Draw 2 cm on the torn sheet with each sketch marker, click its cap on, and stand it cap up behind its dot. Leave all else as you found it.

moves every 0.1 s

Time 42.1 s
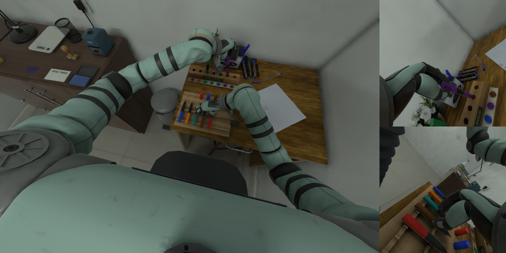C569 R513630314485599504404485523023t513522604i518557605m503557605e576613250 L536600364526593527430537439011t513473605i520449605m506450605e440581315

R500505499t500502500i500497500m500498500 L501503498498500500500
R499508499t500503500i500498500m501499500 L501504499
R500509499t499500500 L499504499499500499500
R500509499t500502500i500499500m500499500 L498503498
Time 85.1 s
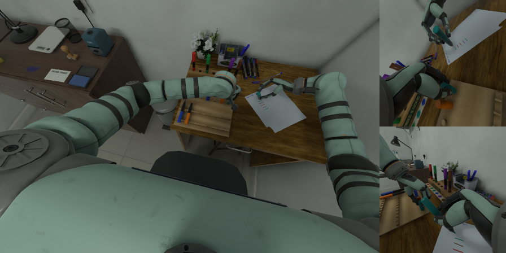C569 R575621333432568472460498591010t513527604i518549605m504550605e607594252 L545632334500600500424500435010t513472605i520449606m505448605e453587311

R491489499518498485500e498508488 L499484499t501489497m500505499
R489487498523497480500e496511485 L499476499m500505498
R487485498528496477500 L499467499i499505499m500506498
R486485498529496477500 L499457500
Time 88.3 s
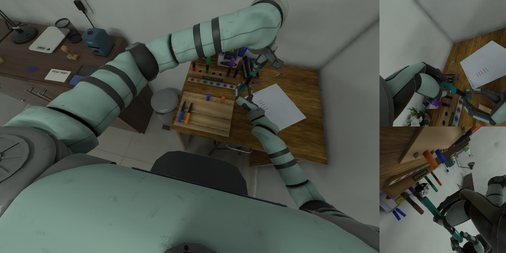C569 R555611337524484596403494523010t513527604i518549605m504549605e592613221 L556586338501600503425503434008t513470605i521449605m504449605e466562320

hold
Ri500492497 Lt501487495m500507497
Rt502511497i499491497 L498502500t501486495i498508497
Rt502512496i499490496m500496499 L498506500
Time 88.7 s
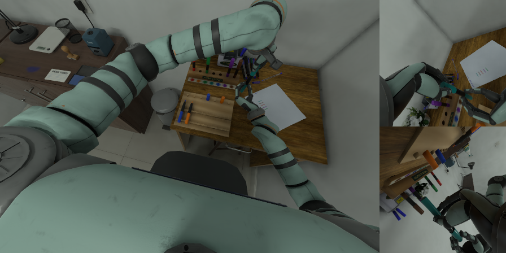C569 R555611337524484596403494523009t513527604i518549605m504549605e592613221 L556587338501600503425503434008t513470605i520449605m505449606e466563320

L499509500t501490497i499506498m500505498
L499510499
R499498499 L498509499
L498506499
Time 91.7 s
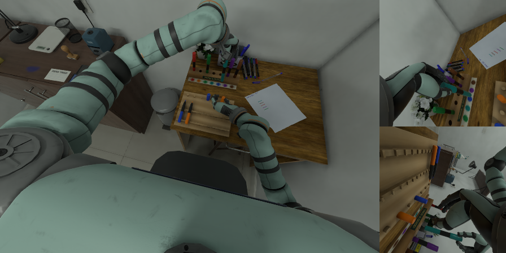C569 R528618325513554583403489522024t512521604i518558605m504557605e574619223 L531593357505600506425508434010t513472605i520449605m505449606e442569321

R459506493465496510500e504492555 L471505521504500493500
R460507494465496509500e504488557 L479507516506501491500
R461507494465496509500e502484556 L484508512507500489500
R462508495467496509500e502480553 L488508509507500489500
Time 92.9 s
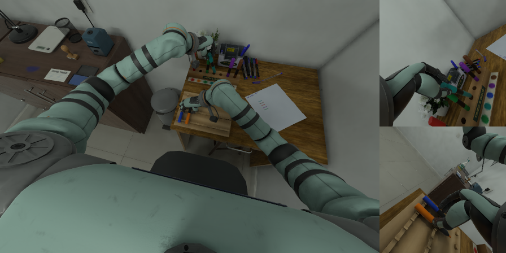C569 R495630318485599503404485524024t512521604i518558605m504557605e574606263 L518599368529593522430536439010t513472605i520449605m505449606e425582312

hold
hold
R500499499
R501500499 L501498498
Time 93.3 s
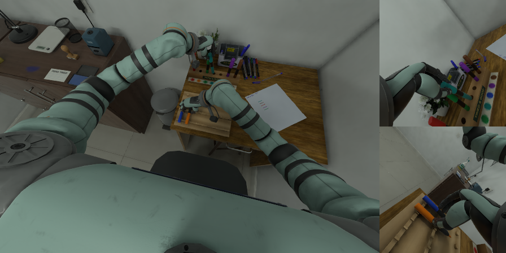C569 R495630318485599503404485524024t512521604i518558605m504557605e574606263 L518599368529593522430536439010t513471605i520448606m505448606e425582312

L502498498
hold
hold
hold
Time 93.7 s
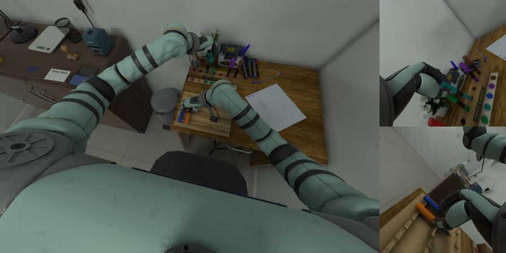C569 R495630318485599503404485524024t512521604i518558605m504557605e574606263 L519599368529593522430536439010t513471605i520448606m505448606e425582312

R501500499t500501500 L500500499501500499500
R501502499t500505499i500498500m500499500 L500502498502500498500
R500506499t500503500m500498500 L500503498502500498500
R500508499i500499500m500499500 L500504498501500498500
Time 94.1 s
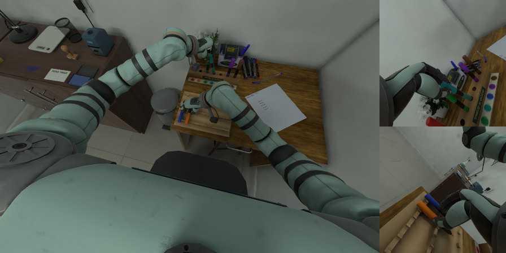C569 R495633318485599503404485524020t513524604i518556605m504556605e574607262 L519601368532592524431539439010t513471605i520448606m505448606e425584311

R500509500t500503500i500498500m500499500 L499504497
R500509500t500499500i500499500 L498501497
R500506499t500503500i500497500m500499500 L501499500498500502500
R501503499500501500500t500499500i500499500m500499500 L505497502496500506500
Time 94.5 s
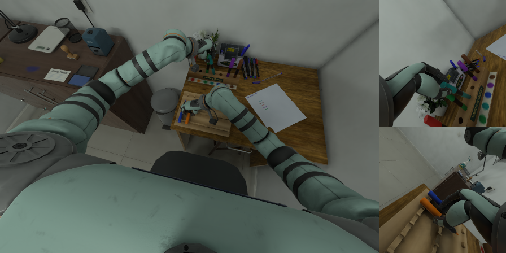C569 R495636318485599503404485524018t513525604i518555605m504556605e573608261 L519602368531592523431538439010t513471605i520448606m505448606e425584310

R501501499t500503500i500498500 L510496506494500509500
Rt500499500i500501500m500499500 L513496509492500511500
L515497509491500512500
Ri500501500 L514499509492500511500
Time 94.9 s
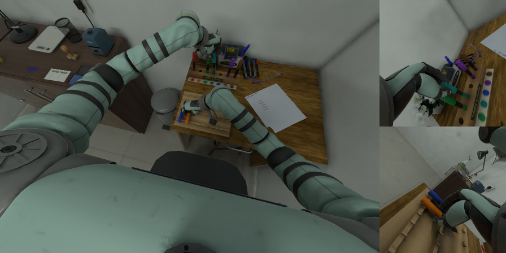C569 R495637318485599503404485524017t513525604i518555605m504555605e573608261 L524602372514598510426517435010t513471605i520448606m505448606e434576317

L512502508494500509500
L510505506495500507500
L506508503497500504500
L503509501
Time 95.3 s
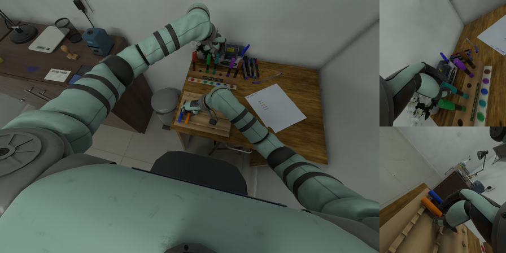C569 R495637318485599503404485524018t513524604i518555605m504554605e573608261 L527606374506600503425506435010t513471605i520448606m505448606e444571320

L501508500
L500506499
hold
hold
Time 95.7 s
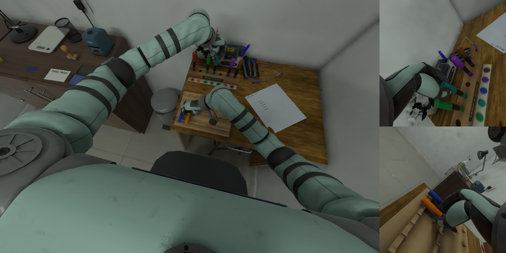C569 R495637318485599503404485524018t513524604i518555605m504554605e573608261 L527608374506600503425506435010t513471605i520448606m505448606e445573319

hold
Rt500505500i500495500m500496500 L500499499t500497499i499502499m500502499
L500500499t500501500i500501500m500501500
Ri500495500m500495500 Li500499500m500499500
Rt500499500i500498500m500498500 L500500499t500501500i500498500m500498500
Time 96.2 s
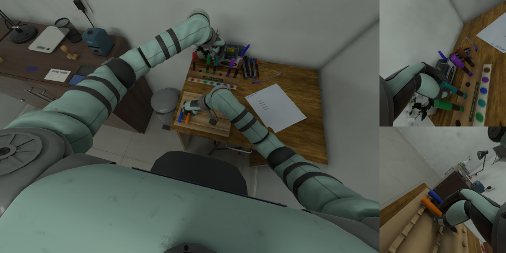C569 R495637318485599503404485524012t512527605i518551606m504552605e573608261 L528609374506600503425507435012t513473605i520448606m505448606e445573319

Rt501505498i500497499m500499499 Lt500502500i500497500m500497500
Rt501510497i500495498m500498499 L500500499t500503500i500496500m500496500
R500496499t501514496i500493498 Lt500507500i500493500m500493500
R500492499t501512497m500497499 Li500496500m500496500
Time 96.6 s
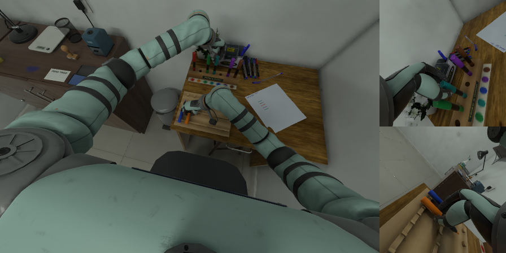C569 R495636318485599503404485524011t513528604i518551605m504551605e573608261 L528609374506600503425506435019t513476605i520444606m505444606e445573319

R500487499i499493497m500496498 Lm500498499
R501483499i499492497
R505480501499501501500 Lt500500499
R510478503497503502500
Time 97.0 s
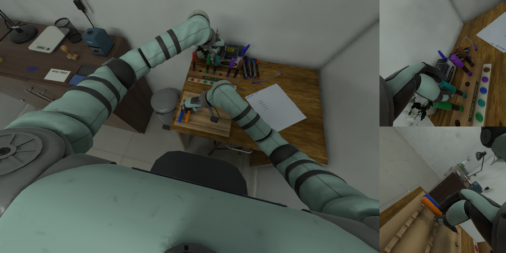C569 R496631318485599503404485525010t513528605i518550605m504551605e575606263 L528609374506600503425507435025t513480605i520441606m505442605e445573319

R519480506493506504500
R527483509491509506500
R535486512489512507500e519495497 L500494498
R542488514487513508500e520494496 L500490498
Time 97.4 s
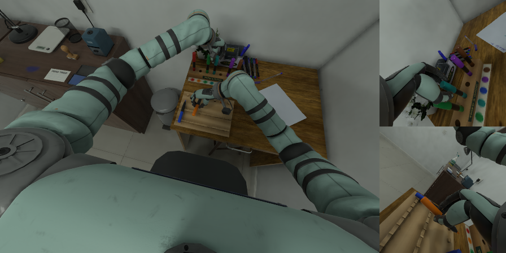C569 R507622323477597493410481540010t513528605i518550605m504551605e583603263 L527608374506600503425507435025t513479604i520441606m505442605e445573319

R544489516486513508500e521492497 L500487498
R545489517486514508500 L499485497
R546490518486514508500 L498485490
R546491519486514508500 L498487481500500501500
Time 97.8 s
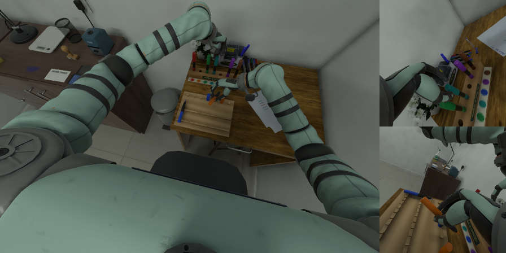C569 R527618330462590479423482562010t513528605i518550605m504551605e592599262 L527603372506600504425507435025t513479604i520441606m505442605e443571320

R546492518486514508500 L500496471
R547494516487513508500 L503506463499500501500
R547498512489512507500 L508517458498500502500
R545502509490511506500 L513526455498500502500
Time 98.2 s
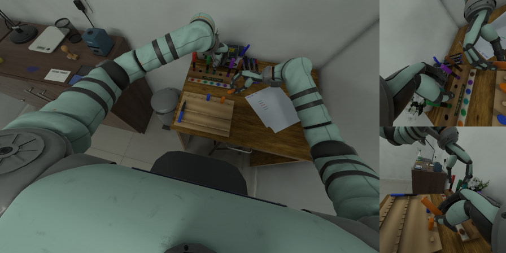C569 R548616337446579471439487579010t513528605i518550605m504551605e600594262 L529606357504600503425505434025t513479604i520441606m505442605e440575318

R545506505490510505500 L516530456498500502500
R544509502491509504500 L516531460498500502500
R541511500492509504500 L513528468499500502500
R537512499493508504500 L509523476
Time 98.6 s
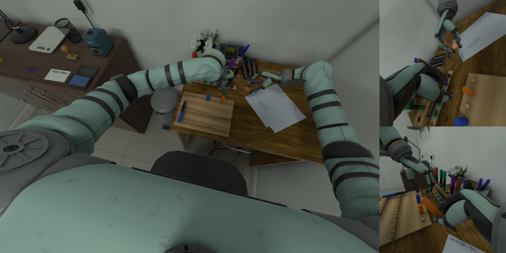C569 R567620339435570469452495588010t513528605i518550605m504551605e604591260 L535620341501600501425501434025t513479604i520441606m505442605e444584313

R531511499494506503500 L505516485499500501500
R523509499496504502500 L501510493
R513506500498502501500 L499504498
R505503500499501500500 L499500499
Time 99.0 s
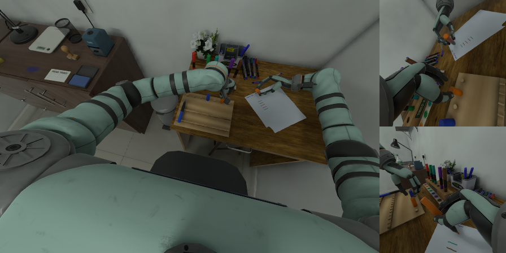C569 R577624339430564469458499591010t513528605i518550605m504551605e605590261 L537625337500600500425500434025t513479604i520441606m505442605e446587311

hold
hold
hold
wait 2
R498498499 L498498500
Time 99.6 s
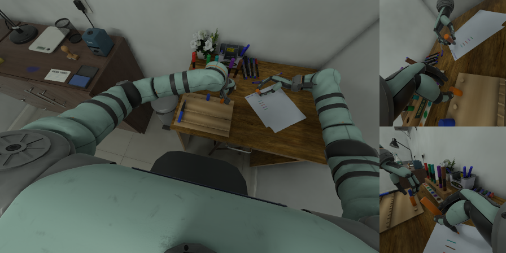C569 R578625339430565469459499591010t513528605i518550605m504551605e605590261 L537625337500600500425500434025t513479604i520441606m505442605e446587311

L497498500
hold
hold
hold
R499501497 L499500499
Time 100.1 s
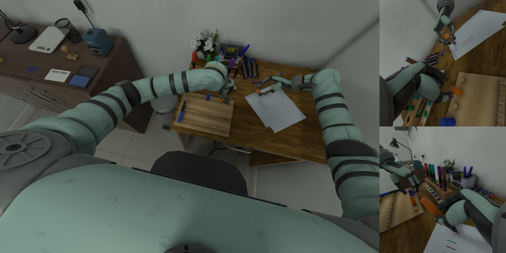C569 R578625339430565469459499591010t513528605i518550605m504551605e605590261 L537625337500600500425500434025t513479604i520441606m505442605e445587311

R498504496 L499502499
R497505497 L499504499
R497504498 L499507499
R496503498 L499509499
